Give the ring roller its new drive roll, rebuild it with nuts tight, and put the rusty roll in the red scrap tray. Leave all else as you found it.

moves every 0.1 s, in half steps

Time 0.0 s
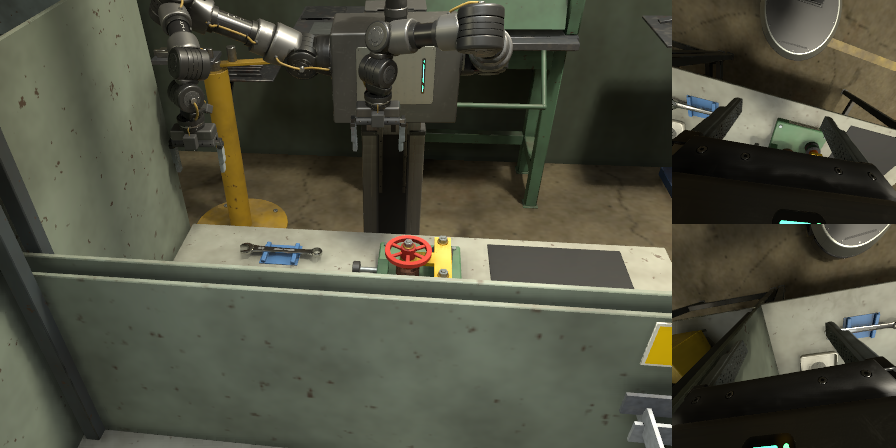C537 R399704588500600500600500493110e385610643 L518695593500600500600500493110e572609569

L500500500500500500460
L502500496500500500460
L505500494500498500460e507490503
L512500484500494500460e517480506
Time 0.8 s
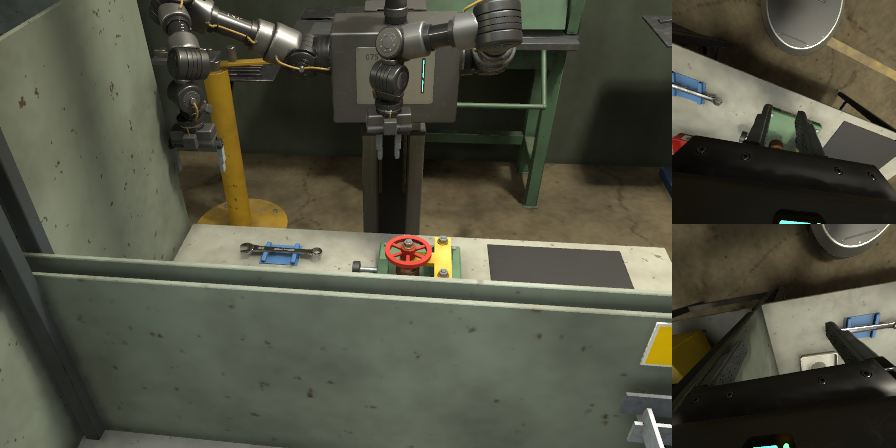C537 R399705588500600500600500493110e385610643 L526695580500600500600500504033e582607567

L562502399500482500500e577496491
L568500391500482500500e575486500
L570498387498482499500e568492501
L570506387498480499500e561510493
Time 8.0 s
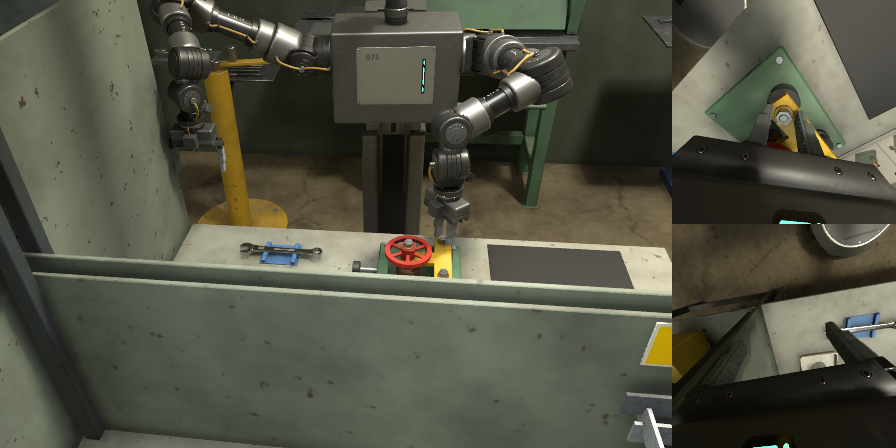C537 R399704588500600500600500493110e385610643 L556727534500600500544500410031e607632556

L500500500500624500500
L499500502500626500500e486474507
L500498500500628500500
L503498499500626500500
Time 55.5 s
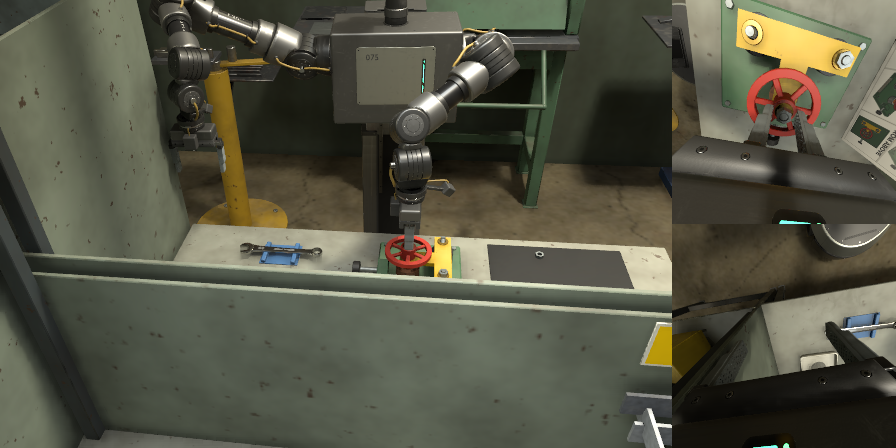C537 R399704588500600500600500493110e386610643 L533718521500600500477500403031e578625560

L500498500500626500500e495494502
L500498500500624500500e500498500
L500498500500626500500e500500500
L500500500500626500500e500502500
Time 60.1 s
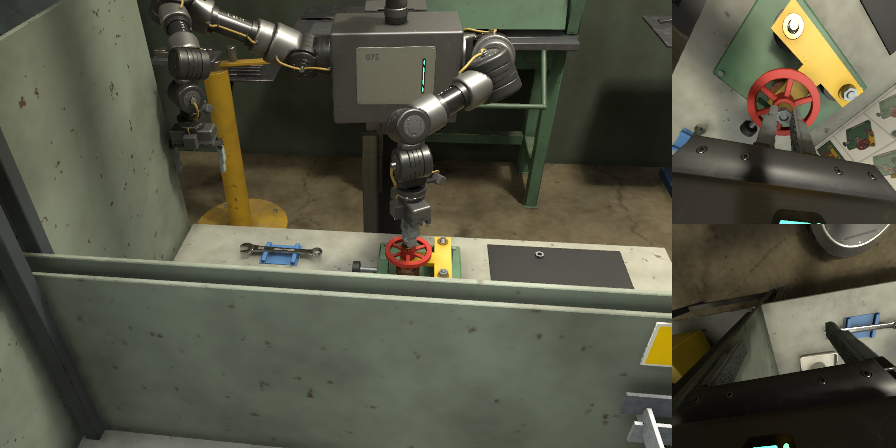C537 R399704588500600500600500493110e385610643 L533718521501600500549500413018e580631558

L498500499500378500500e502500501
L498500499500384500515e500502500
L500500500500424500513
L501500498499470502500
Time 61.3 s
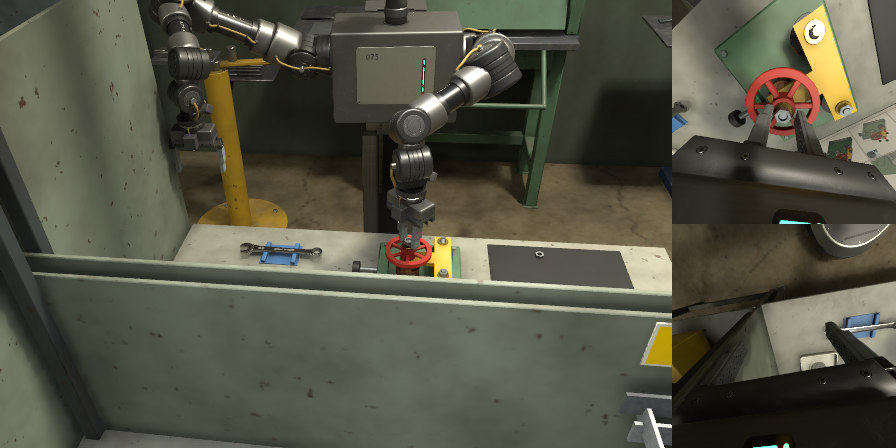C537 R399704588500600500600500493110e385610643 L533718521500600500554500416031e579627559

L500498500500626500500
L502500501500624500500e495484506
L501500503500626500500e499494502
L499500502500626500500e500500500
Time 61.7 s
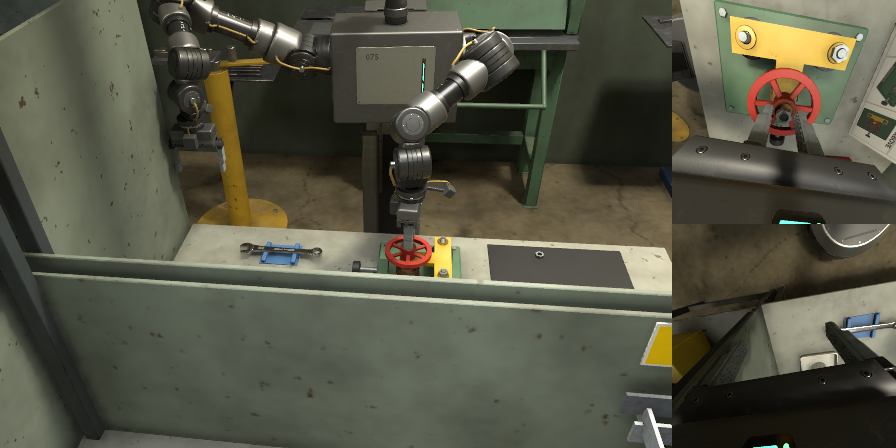C537 R399704588500600500600500493110e385610643 L533718521500600500468500405031e577624561

L500500500500626500500e500500500
L500500500500626500500e499498502
L500500500500626500500e499498502
L500500500500626500500e500500500
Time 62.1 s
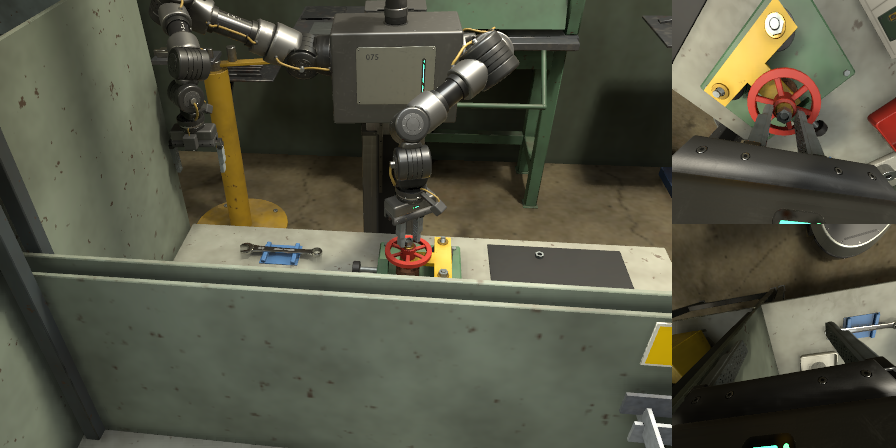C537 R399704588500600500600500493110e385610643 L533718521500600500406500466031e577624561

L500500500500626500500e500500500
L500500500500626500500e500500500
L500500500500626500500e500500500
L500500500500626500500e503502499
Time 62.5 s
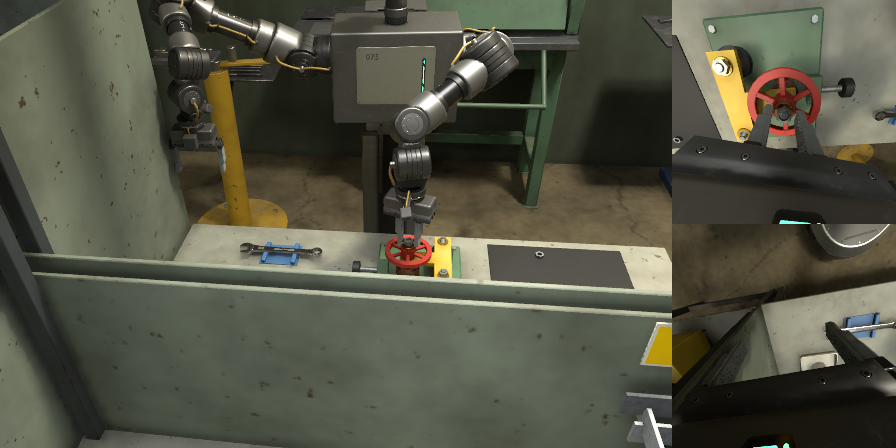C537 R399704588500600500600500493110e385610643 L533718521500600500415500552031e577624561

L502500501500626500500e503502499
L502498501500626500500e503502499
L502498501500626500500
L500500500500626500500e499496502
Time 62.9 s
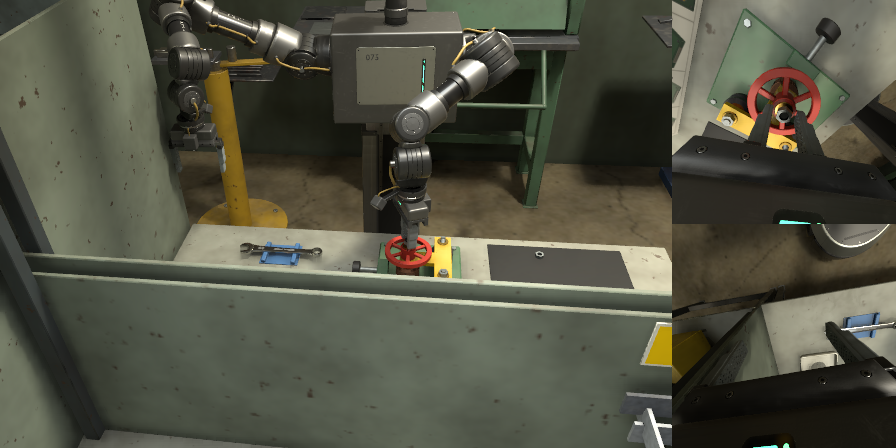C537 R399704588500600500600500493110e385610643 L533718521500600500486500599031e577623561

L500500500500622500500e501502498
L501500498502614501500e501504498
L502500501500594500500e500498500
L502500501500570500469
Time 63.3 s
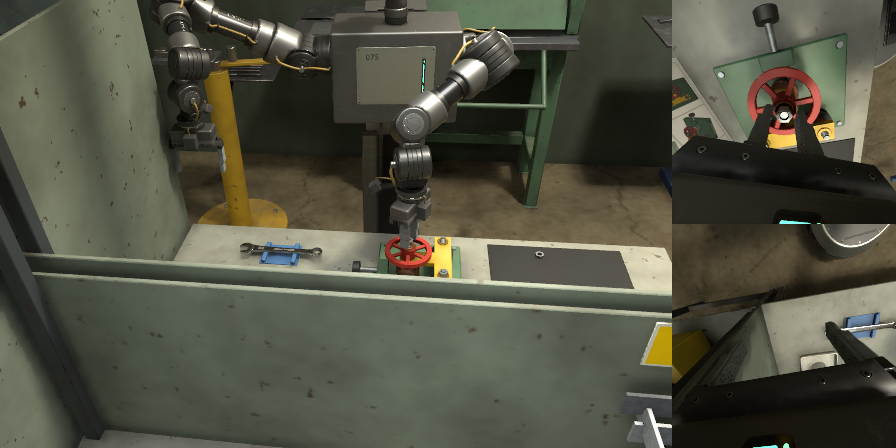C537 R399704588500600500600500493110e385610643 L533718521500600500561500579031e577623561

L500500500500538500500
hold
L500500500
hold
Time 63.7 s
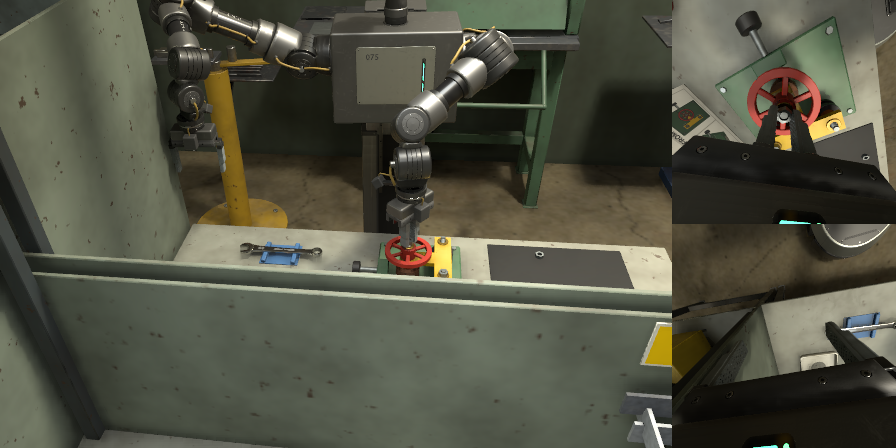C537 R399704588500600500600500493110e385610643 L533718521500600500573500568018e577623561

hold
hold
hold
L502500501500454500500
L501498503500408500500
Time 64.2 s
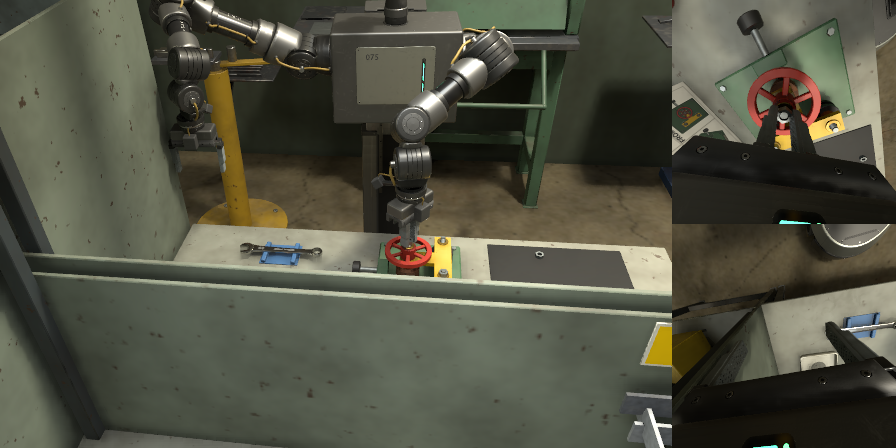C537 R399704588500600500600500493110e385610643 L533718521500600500566500575018e577623561

L501498503500384500500
L499498502500384500500
L499498502500384500500
L499500502500382500500
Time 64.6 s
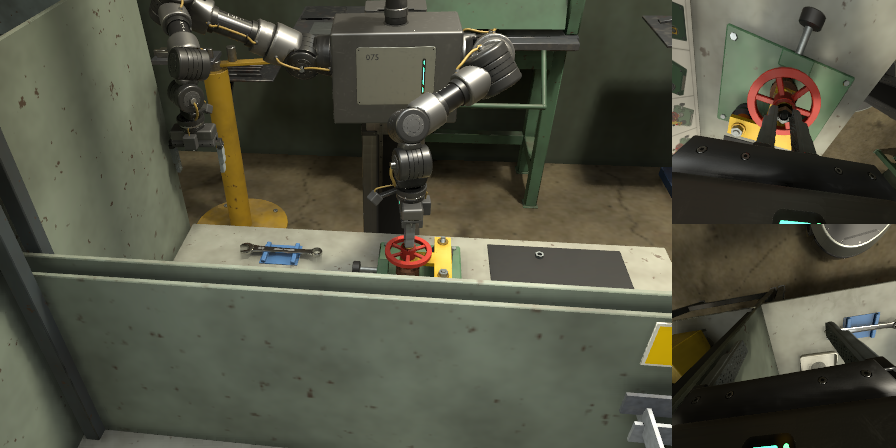C537 R399704588500600500600500493110e385610643 L533718521500600500490500599018e579629559

L502500501500382500500e507518494
L502500501500384500500e505506498
L502500501500384500500e503502499
L502498501500384500500e500498500
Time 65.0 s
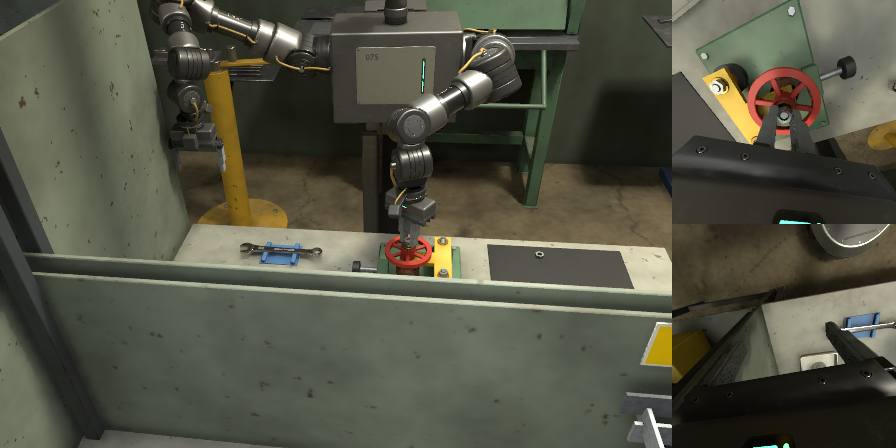C537 R399704588500600500600500493110e385610643 L533718521500600500420500560018e580631558

L503500499500382500500e500500500
L503500499500384500500e500500500
L500500500500382500500e500500500
L500498500500382500500e500500500
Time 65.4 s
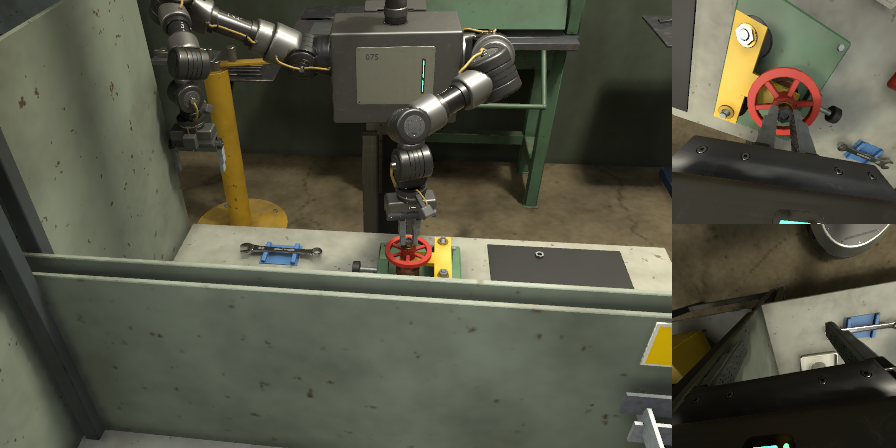C537 R399704589500600500600500493110e385610643 L533718521500600500402500480018e580631558

L500498500500384500500e500500500
L500498500500384500500e500500500
L503498499498382499500e497496501
L503498499500384500500e497496501
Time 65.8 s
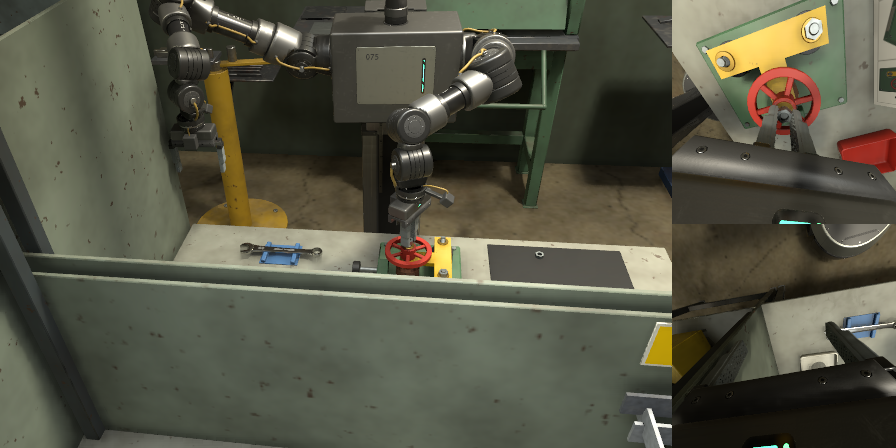C537 R399704588500600500600500493110e385610643 L533718521500600500448500415018e580631558

L500498500500382500500e497498501
L500498500500384500500e496500500
L500498500500382500500e496500500
L502498501500384500500e500498500
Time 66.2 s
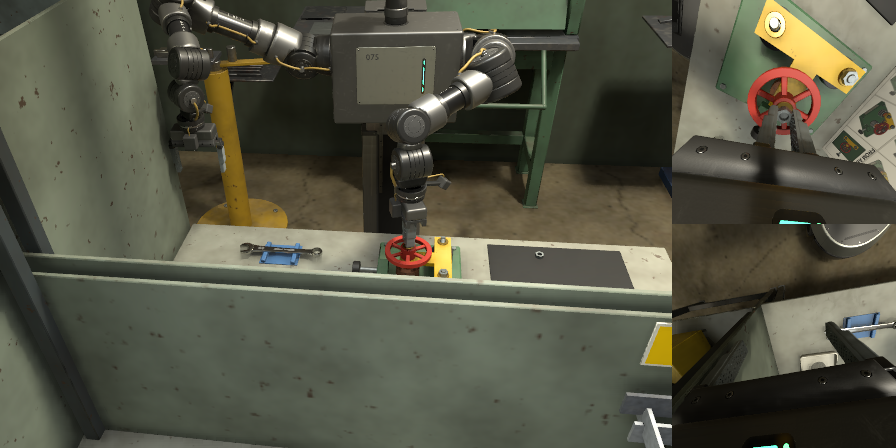C537 R399704588500600500600500493110e385610643 L533718521500600500527500404018e580631558

L502498501500382500500e498500499
L499498502500384500500e500500500
L499498502500384500500e498504499
L501498503500392500500
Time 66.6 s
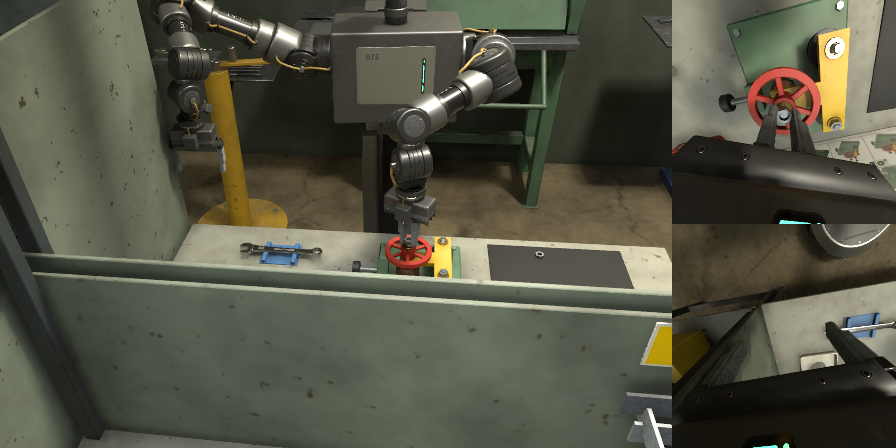C537 R399704588500600500600500493110e385610643 L533717521500600500589500455018e580631558

L499494502500428500500
L499492502
L499492502
hold
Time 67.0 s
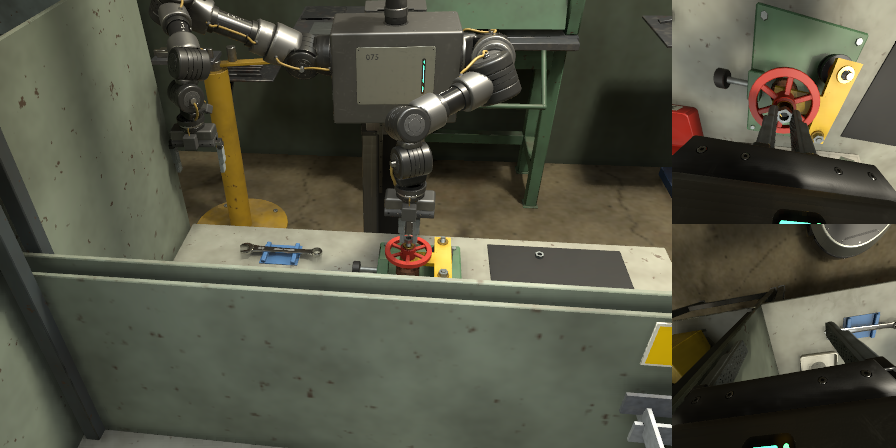C537 R399704588500600500600500493110e385610643 L533716521500600500599500485018e580632558

L500498500500500500500
hold
hold
hold
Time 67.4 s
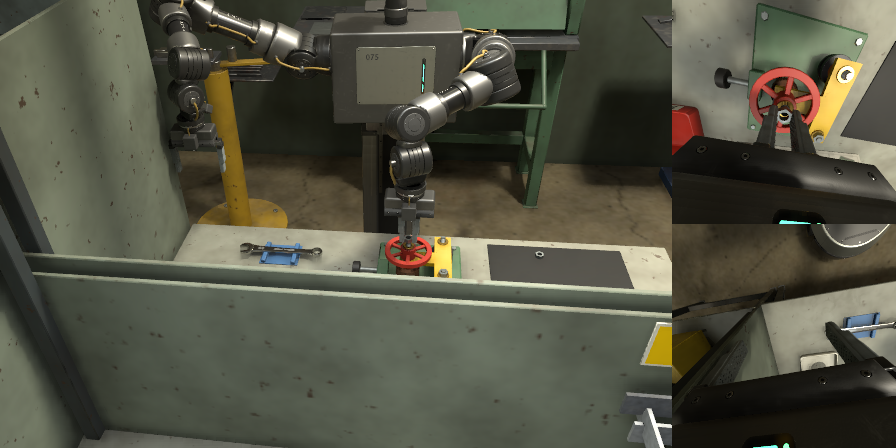C537 R399704588500600500600500493110e385610643 L532716521500600500599500486018e580632558

L500486500e497480505
L502472501500504500500e498464510
L513456500500526500500e508452512
L531452499500550500500
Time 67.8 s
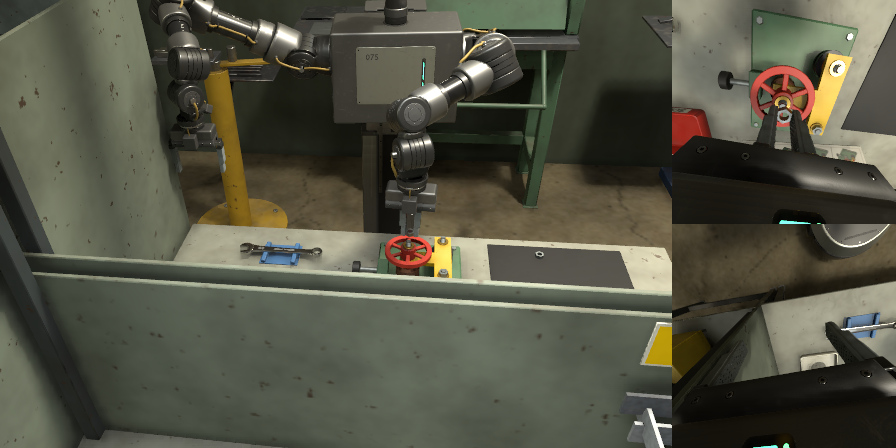C537 R399705588500600500600500493110e385610643 L534710521500600500597500474018e580626559

L568460496500566500500
L604476493500576500500
L629490489502582501500
L636498488502584501500
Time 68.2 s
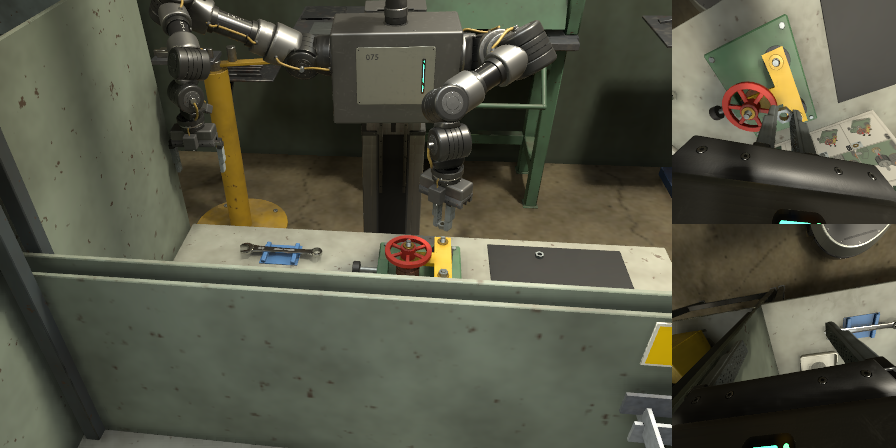C537 R399704588500600500600500493110e385610643 L555706520500600500569500428018e597618560

L637504489501590498500
L633506489501592498500
L632518491500594500500e598510512
L627532493500592500500e600534509
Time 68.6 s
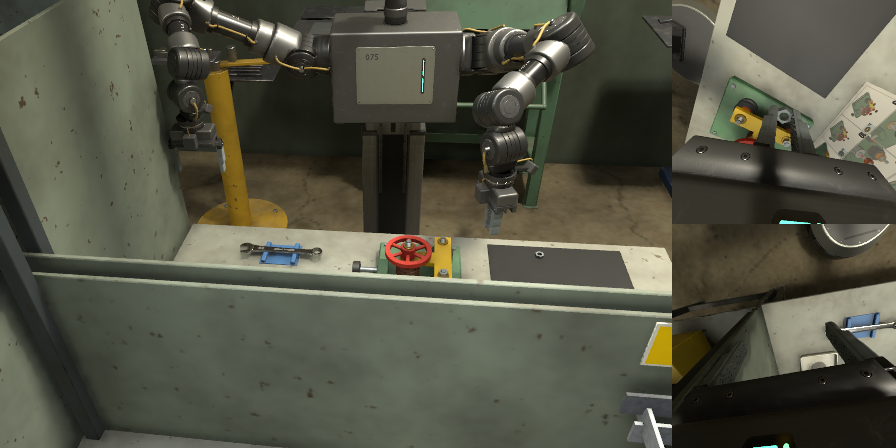C537 R399704589500600500600500493110e385610643 L582708518500600500511500401018e617616563

L614558496500592500500e589554504
L598580497500590500500e572566501
L573606494498586499500e553586491
L553620489498582499500e532590488
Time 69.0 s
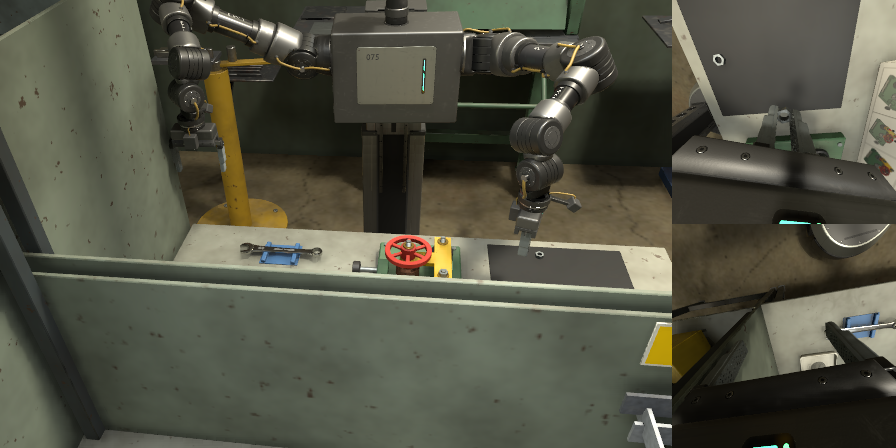C537 R399704588500600500600500493110e385610643 L601726516500600500451500413018e633630563

L532622488498578499500e509590485
L518612491498570499500e500580487
L506588496498546499500
L502560501
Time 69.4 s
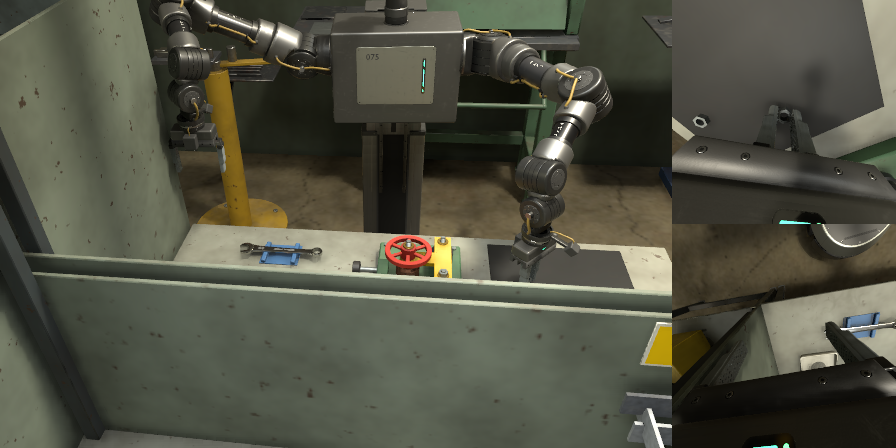C537 R399704588500600500600500493110e385610643 L605747515500600500421500439018e633646560

L498534504
L500518504
L499508502
L499506502
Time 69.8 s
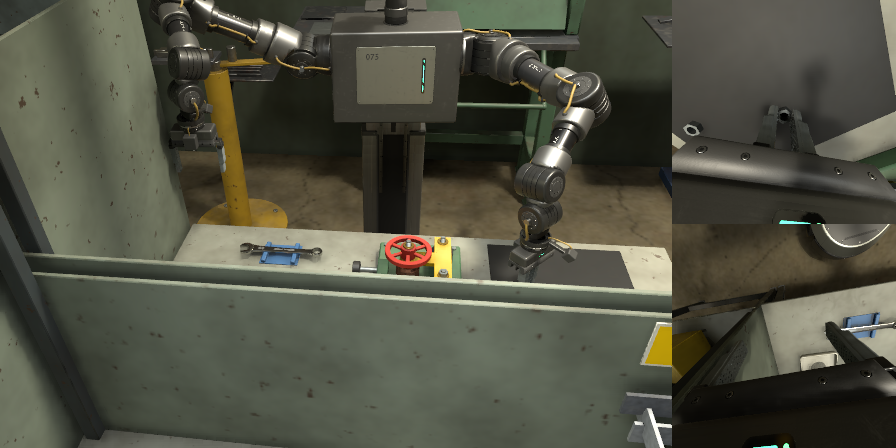C537 R399704588500600500600500493110e385610643 L605751516500600500420500439018e633649560

hold
hold
L500500500
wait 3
L500500500500500500515
hold
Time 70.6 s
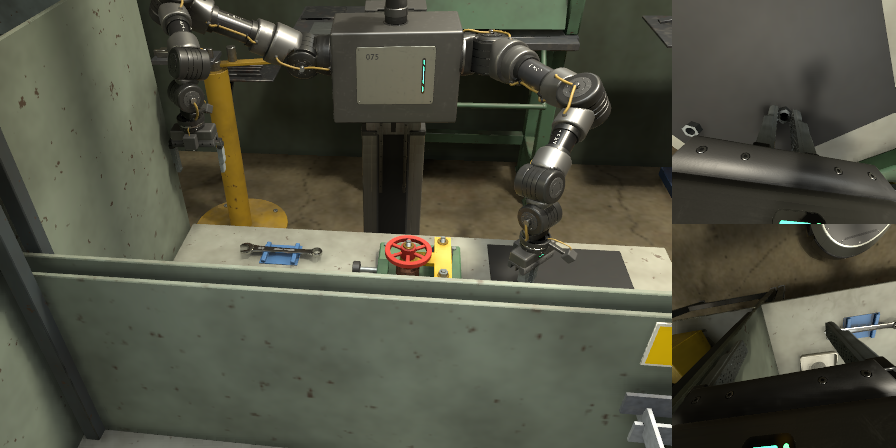C537 R399704588500600500600500493110e385610643 L605751516500600500421500439018e633649560

hold
hold
hold
L501494503
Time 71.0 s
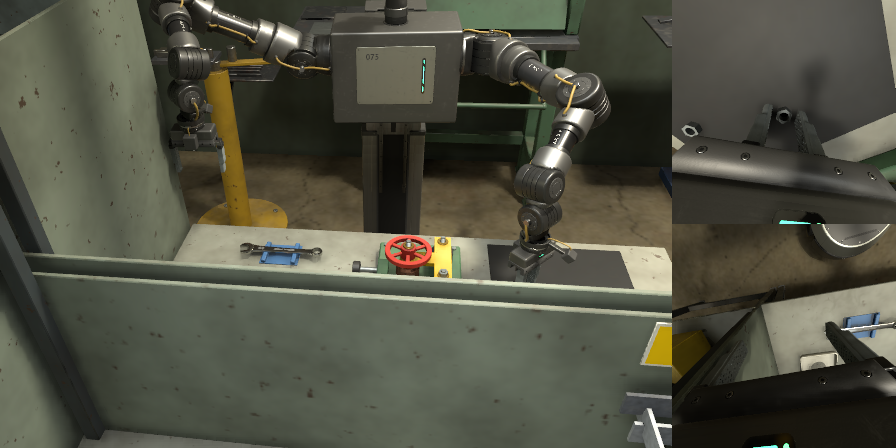C537 R399704588500600500600500493110e385610643 L605751516500600500421500439033e633649560

L501488503500502500500
L499472502500508500500
L499456502500518500500
L493432501500546500500e504456506
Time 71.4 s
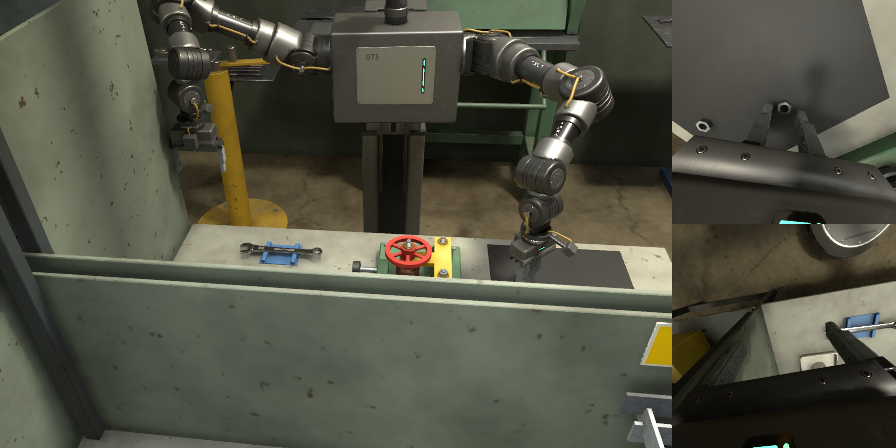C537 R399704588500600500600500493110e385610643 L605744516500600500415500447033e634646561

L485416500500576500500e497448505
L464408492500594500500e478438501
L445410486500600500500e452432495
L423430480501606498500e431450488
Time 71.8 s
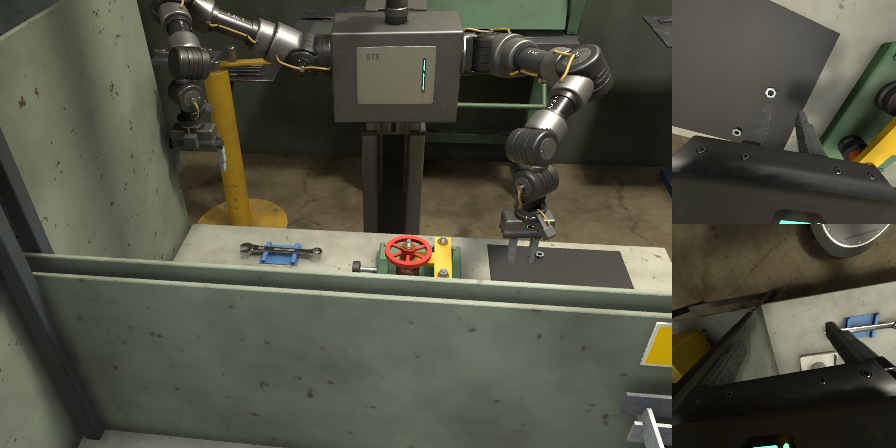C537 R399704588500600500600500493110e385610643 L596726514500600499401500511033e630633561

L408454475501612498500e414470482
L397476474502612501500e404486480
L393486475502612501500e398498482
L388494475500610500500e390506484
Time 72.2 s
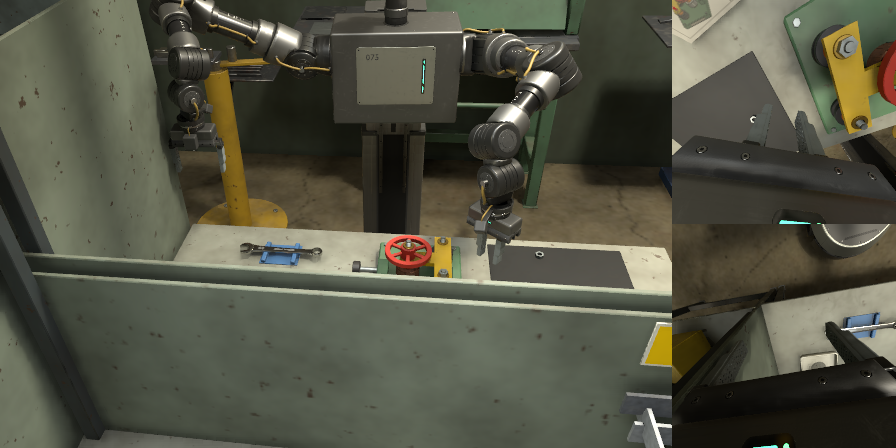C537 R399704588500600500600500493110e385610643 L575721509500600500438500579033e611629557

L390498475500604500500e388512490
L399498475500602500500e390516495
L416496477500592500500e402518501
L437498484500568500500e428520504
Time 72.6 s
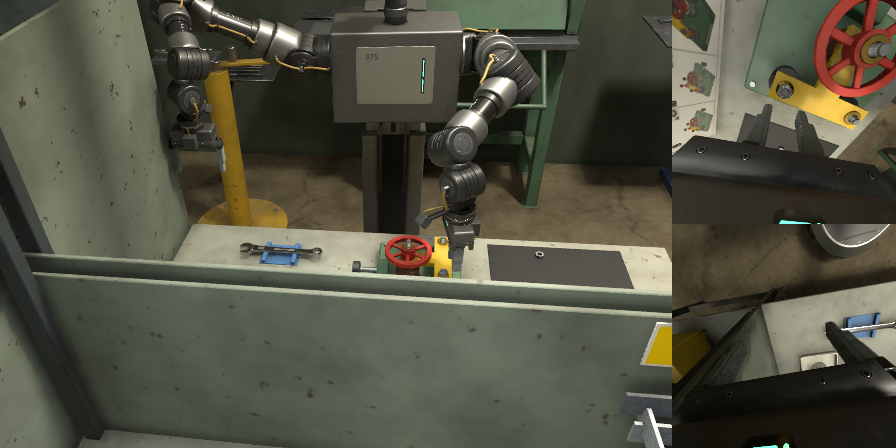C537 R399705588500600500600500493110e385610643 L555721504500600500502500600033e589632556

L459500490499540502500e453518502
L482502496499516502500e478510501
L494500499e496504500
L502500501498500499500
